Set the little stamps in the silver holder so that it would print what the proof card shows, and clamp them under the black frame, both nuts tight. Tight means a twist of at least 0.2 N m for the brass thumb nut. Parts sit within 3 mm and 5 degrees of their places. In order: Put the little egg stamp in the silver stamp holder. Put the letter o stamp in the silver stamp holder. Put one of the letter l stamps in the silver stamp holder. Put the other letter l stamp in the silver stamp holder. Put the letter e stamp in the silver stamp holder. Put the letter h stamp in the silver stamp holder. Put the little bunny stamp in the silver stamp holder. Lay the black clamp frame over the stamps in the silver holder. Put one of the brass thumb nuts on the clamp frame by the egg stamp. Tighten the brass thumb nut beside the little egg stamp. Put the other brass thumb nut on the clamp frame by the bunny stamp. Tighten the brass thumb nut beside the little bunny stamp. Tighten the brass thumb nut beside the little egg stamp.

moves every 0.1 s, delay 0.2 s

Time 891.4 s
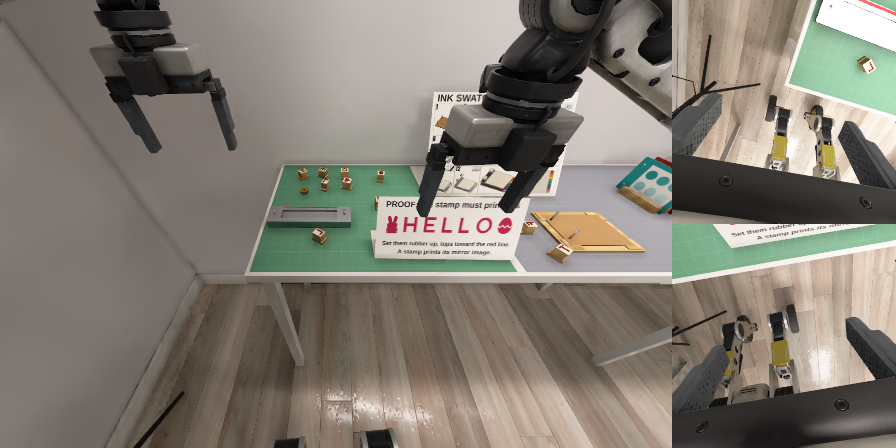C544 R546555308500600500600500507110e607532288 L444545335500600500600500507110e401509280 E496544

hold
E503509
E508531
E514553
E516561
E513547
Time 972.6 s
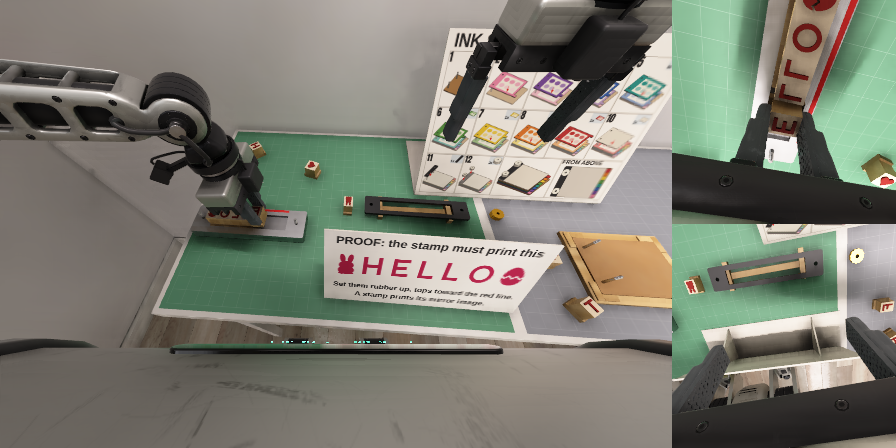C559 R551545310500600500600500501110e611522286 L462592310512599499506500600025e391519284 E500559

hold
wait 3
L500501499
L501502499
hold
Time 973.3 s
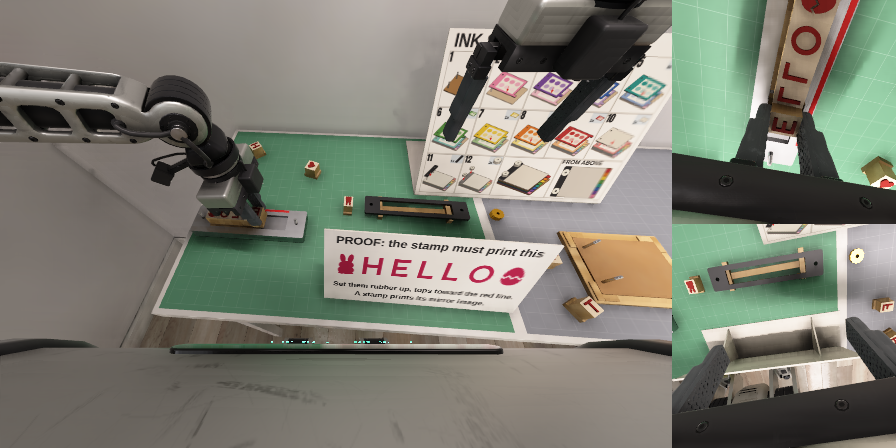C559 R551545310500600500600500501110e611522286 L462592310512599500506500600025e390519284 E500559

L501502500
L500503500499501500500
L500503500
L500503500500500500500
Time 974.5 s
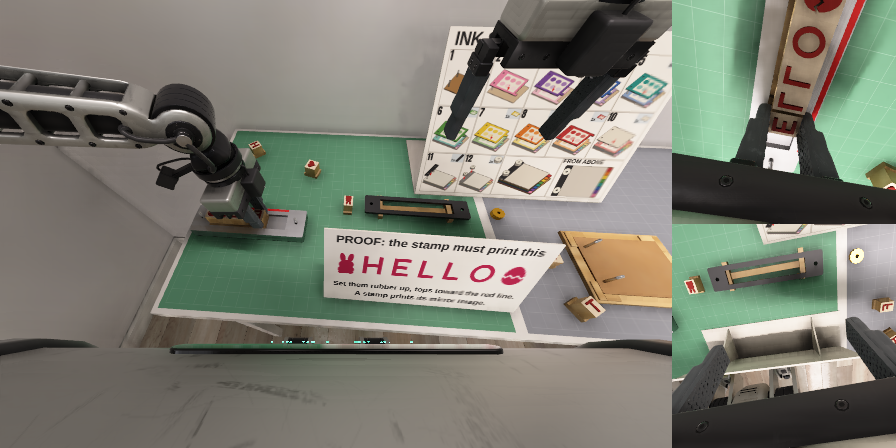C559 R551544310500600500600500501110e611521286 L462594310512599499507500600025e391518285 E500559

L499501500
hold
hold
L498501500500500501500
hold
L498501500
hold
L498501500
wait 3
L499501500500500501515
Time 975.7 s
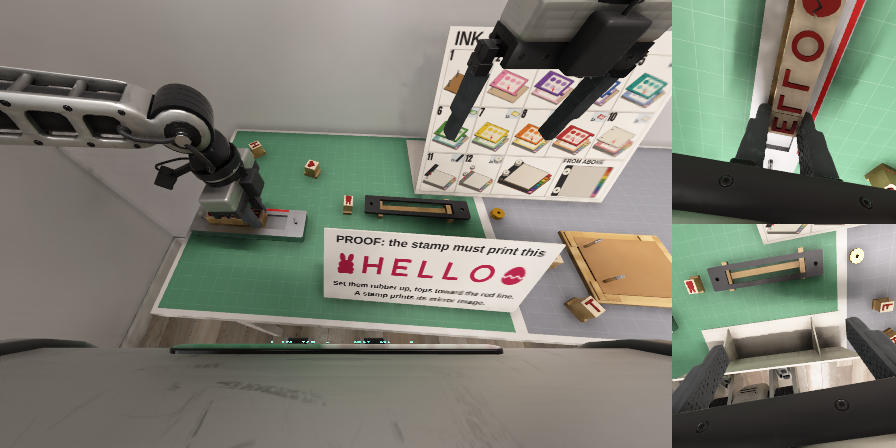C559 R551544310500600500600500501110e611521286 L461594310512599499507500600025e391518285 E500559

hold
L500500501500500500500
hold
hold
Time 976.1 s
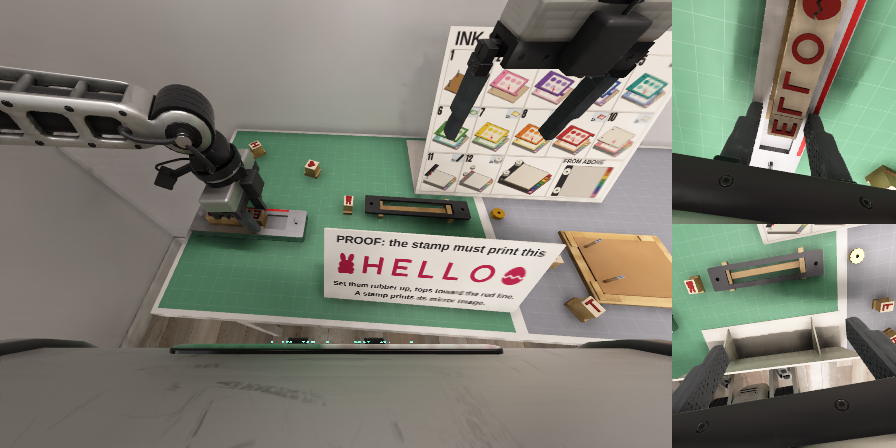C559 R551544310500600500600500501110e611521286 L461595310511599499507500600040e391518285 E500559

hold
L500498500500500501500
L499496500500500502500
L499492500500500504500
L499488500500500507503
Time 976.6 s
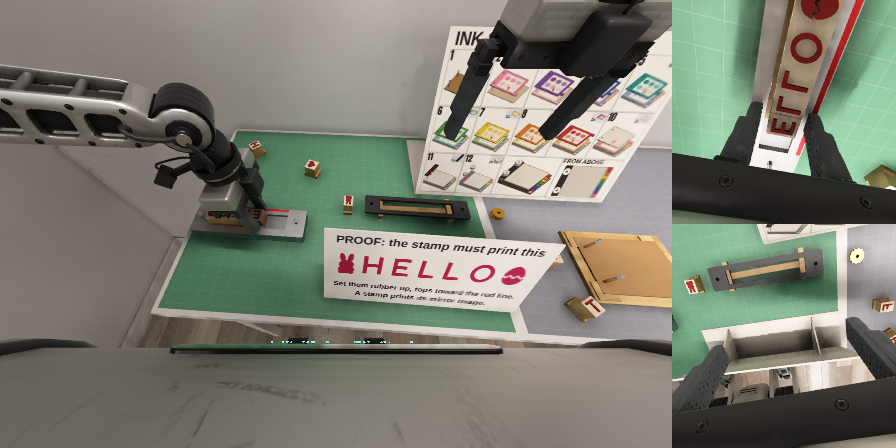C559 R551544310500600500600500501110e611521286 L461594310510600499507500600040e391518285 E500559

L499484504501502507500
L498482510501505506503
L495486519500509504500
L493491528500513502500
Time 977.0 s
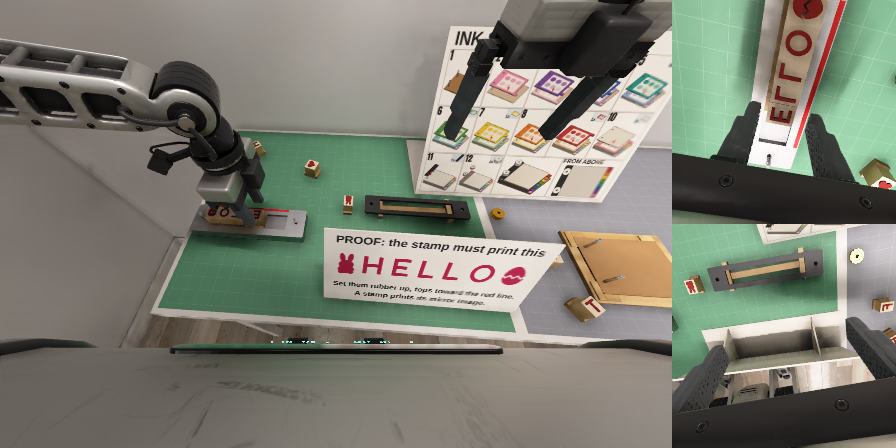C559 R551544310500600500600500501110e611521286 L460587312501600500510500600046e394514288 E500559

L492496533500515500500
L492500534500515500500
L492502535500515500500e509500508
L492502536500516500500
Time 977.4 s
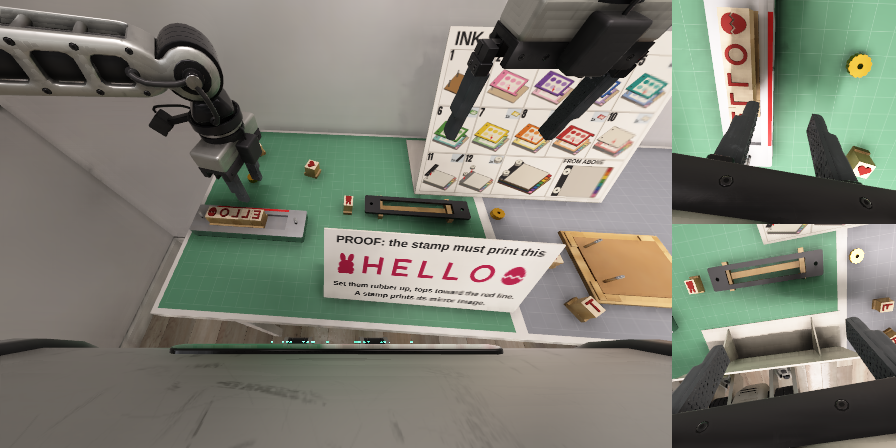C559 R551544310500600500600500501110e611521286 L457585325499600500530501595046e397514290 E500559

L492502536500516500500
L492502536500516500500
L492501536501515500500
L493500535501515500500
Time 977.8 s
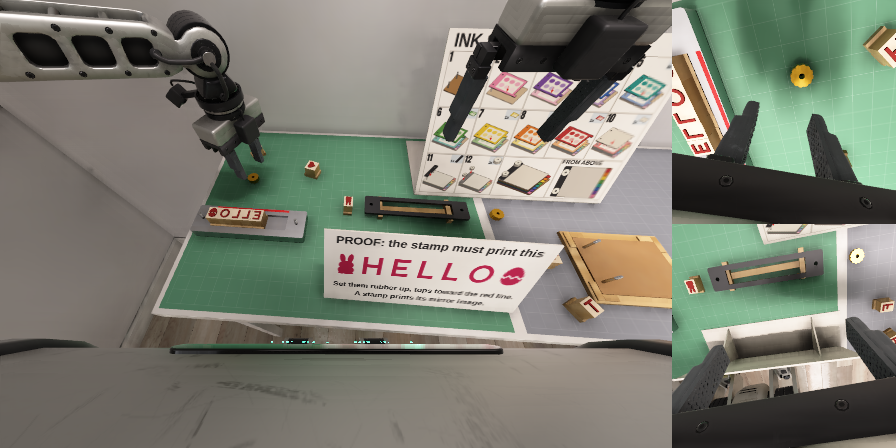C559 R551545310500600500600500501110e611522286 L453587341499600499551501586046e402516294 E500559

L493501535500516500500
L493502535500516500500
L493504533501514500500
L494505529501513500500
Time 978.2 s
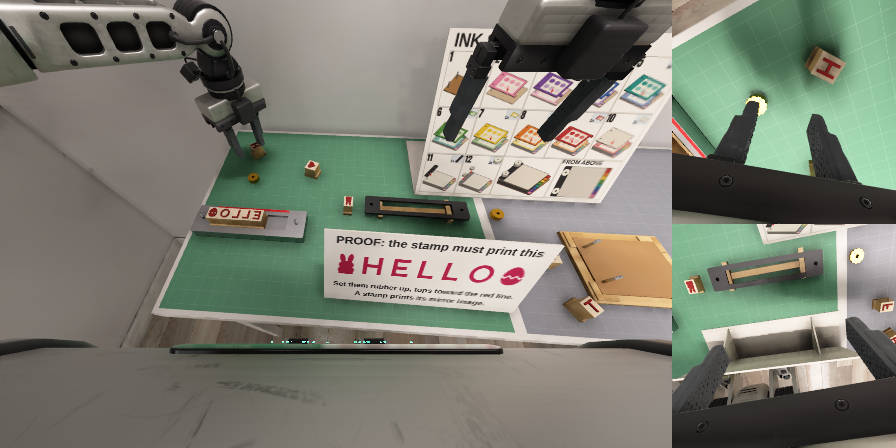C559 R551545310500600500600500501110e611522286 L450587356499600499570501572046e409518299 E500559

L495508520500510500500
L497510513501507500500
L498508507501504500500
L499505503
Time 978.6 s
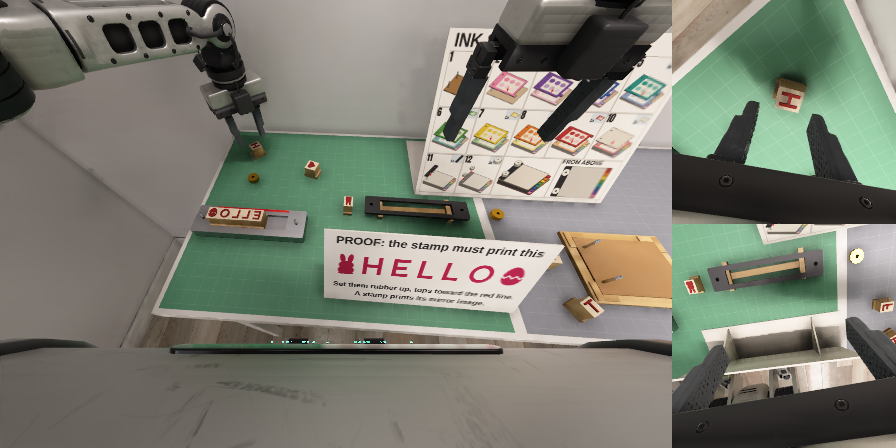C559 R551545310500600500600500501110e611522286 L448590365500600499580501560046e415522303 E500559

L500502501500501500500
hold
hold
hold
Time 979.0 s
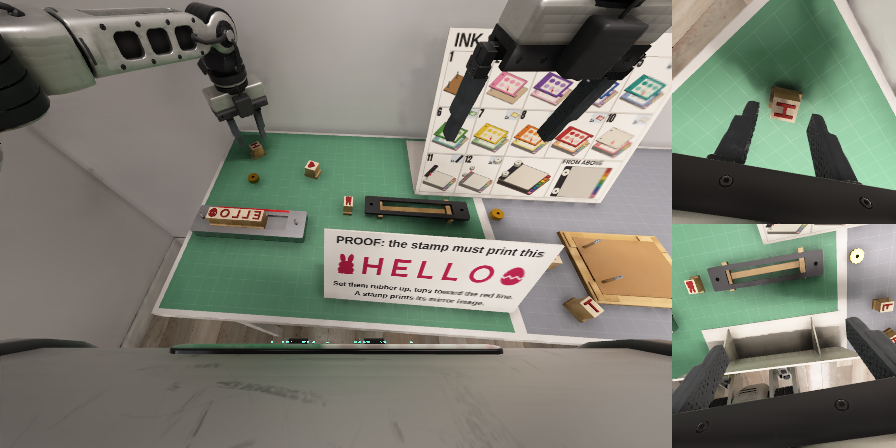C559 R551545310500600500600500501110e611522286 L448592366500600500581501558046e416523303 E500559

L499501500
L499502500
L500504500500500500497
L500505501500500500497
L500505501
L500505500
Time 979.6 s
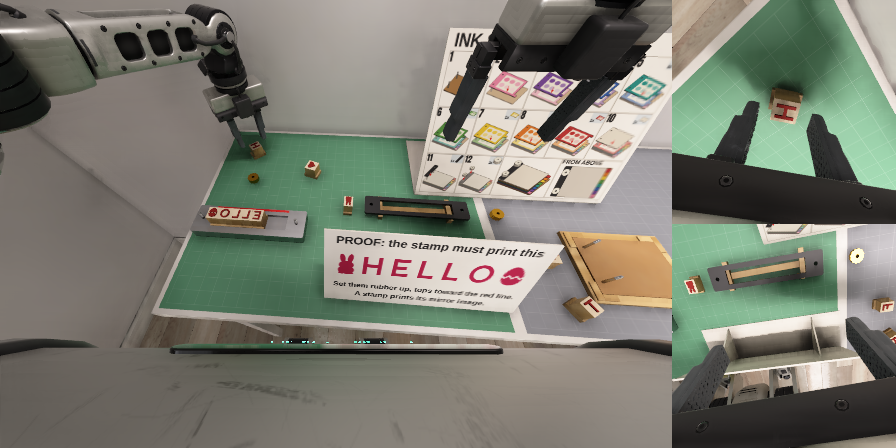C559 R551545310500600500600500501110e611522286 L448593366500600500581501559043e416524303 E500559

L501506499
L501506499501499500500
L501506500
L500506500500500500497
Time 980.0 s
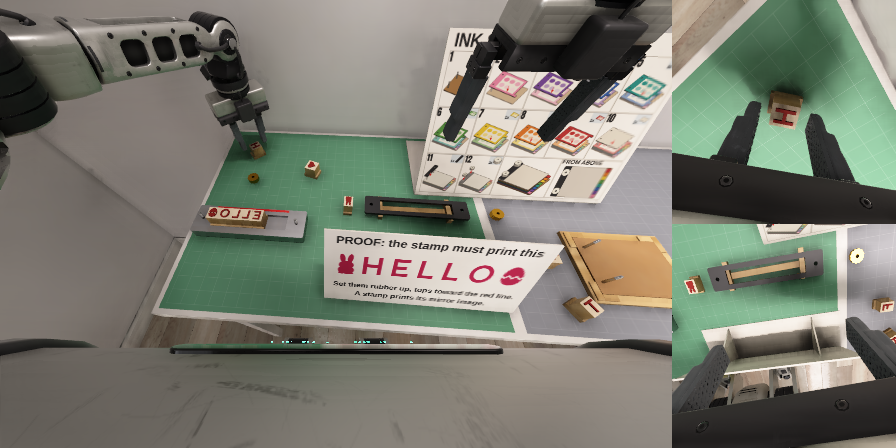C559 R551545310500600500600500501110e611522286 L448595366500600500581500559043e416525303 E500559

L500506500500500500497
L500506500
L500505501
L500504501500500500497
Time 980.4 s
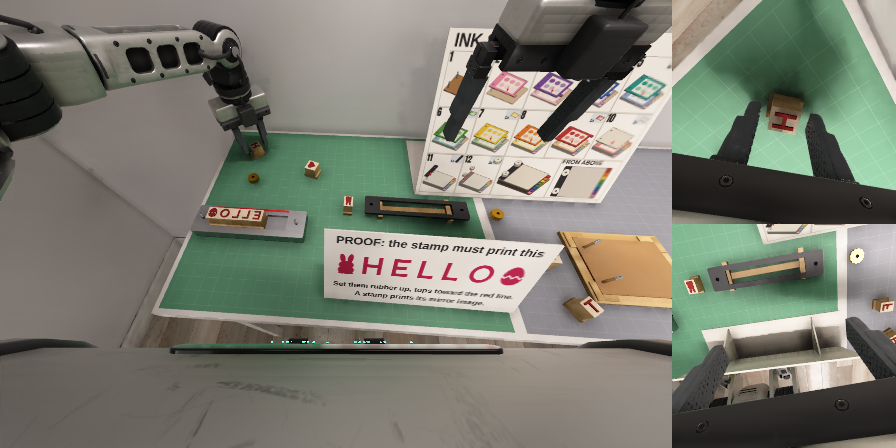C559 R551545310500600500600500501110e611522286 L448598366500600500580500559043e417526303 E500559

L501503500
hold
hold
L500500500500500500495
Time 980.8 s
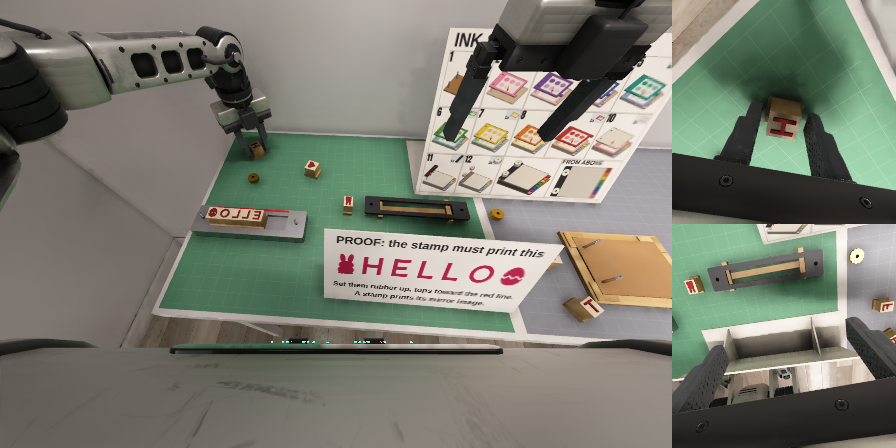C559 R551545310500600500600500501110e611522286 L448599366500600500580500559040e417527303 E500559

hold
L500500500500500500495
hold
L500500500500500500495
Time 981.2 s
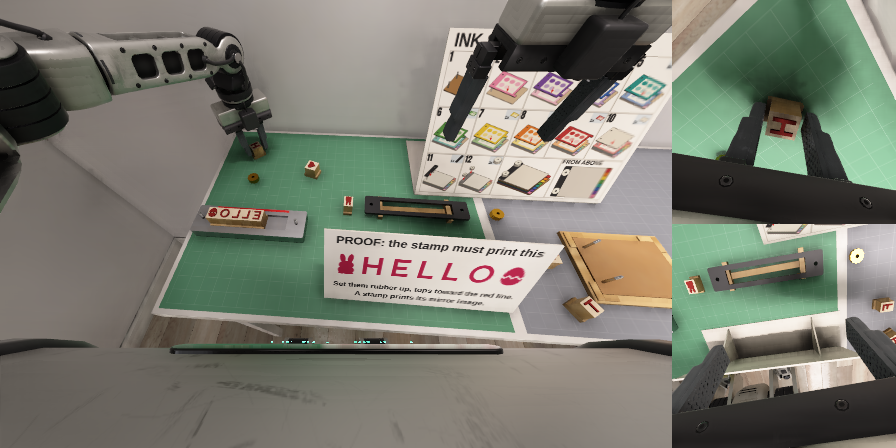C559 R551545310500600500600500501110e611522286 L448599366500600500580500559030e417527303 E500559

hold
L500500500500500500495
hold
hold
